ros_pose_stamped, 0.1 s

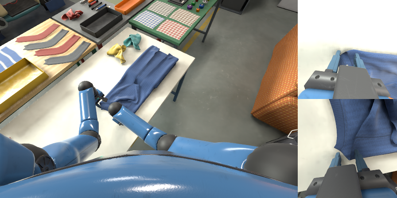R 392 162 815, 9 -3 -100, 82 -57 9, 44. L 516 331 816, 6 -7 -100, 82 -57 9, 44. Base. Head 0 62. Camera 94 0 1666, 47 0 -88, 0 -100 0
right_pose: {position: {x: 0.3921, y: 0.1619, z: 0.8153}, orientation: {x: 0.886, y: 0.462, z: 0.036, w: 0.033}}
right_gripper: {position: 0.0440}
left_pose: {position: {x: 0.5157, y: 0.3311, z: 0.8161}, orientation: {x: 0.886, y: 0.460, z: 0.008, w: 0.046}}
left_gripper: {position: 0.0440}
base: {forward: 0.0000, left: 0.0000, turn_left: 0.000}
head: {pan: 0.000, tilt: 1.078}

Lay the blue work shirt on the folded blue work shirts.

right_pose: {position: {x: 0.3922, y: 0.1619, z: 0.8120}, orientation: {x: 0.886, y: 0.462, z: 0.036, w: 0.032}}
right_gripper: {position: 0.0220}
left_pose: {position: {x: 0.5158, y: 0.3311, z: 0.8132}, orientation: {x: 0.886, y: 0.461, z: 0.007, w: 0.045}}
left_gripper: {position: 0.0340}
base: {forward: -0.0001, left: 0.0001, turn_left: 0.000}
